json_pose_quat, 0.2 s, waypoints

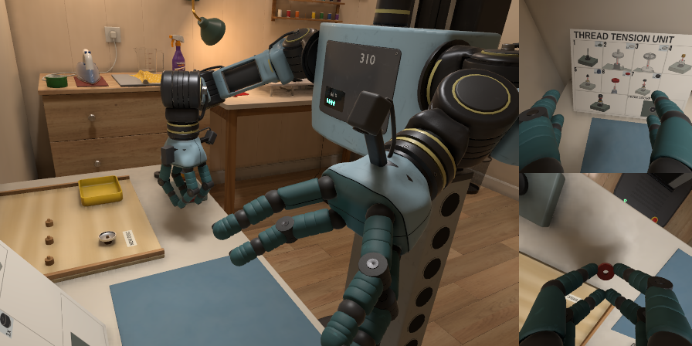R 408 -120 80, -1 0 -100, -50 87 0, 17, tips 19 -16 131, 19 17 131, -19 6 128, -19 -8 128. L 479 361 250, 88 9 -47, 11 -99 0, 112, tips 19 66 131, 19 -66 131, -19 -66 131, -19 66 131. Base. Camera 603 543 428, -44 -81 -38, -89 46 6
{"right": {"position": [0.408, -0.120, 0.080], "rotation": [0.003, 0.260, -0.966, -0.001], "gripper": 0.017, "thumb": [0.019, -0.016, 0.131], "index": [0.019, 0.017, 0.131], "middle": [-0.019, 0.006, 0.128], "ring": [-0.019, -0.008, 0.128]}, "left": {"position": [0.479, 0.361, 0.250], "rotation": [0.026, -0.856, -0.047, -0.514], "gripper": 0.112, "thumb": [0.019, 0.066, 0.131], "index": [0.019, -0.066, 0.131], "middle": [-0.019, -0.066, 0.131], "ring": [-0.019, 0.066, 0.131]}, "base": [0.000, 0.000, 0.000]}

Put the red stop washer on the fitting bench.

{"right": {"position": [0.417, -0.083, 0.050], "rotation": [-0.001, 0.260, -0.966, -0.006], "gripper": 0.003, "thumb": [0.019, -0.009, 0.129], "index": [0.019, 0.005, 0.127], "middle": [-0.019, 0.005, 0.127], "ring": [-0.019, -0.006, 0.127]}, "left": {"position": [0.479, 0.360, 0.251], "rotation": [0.028, -0.856, -0.045, -0.513]}}
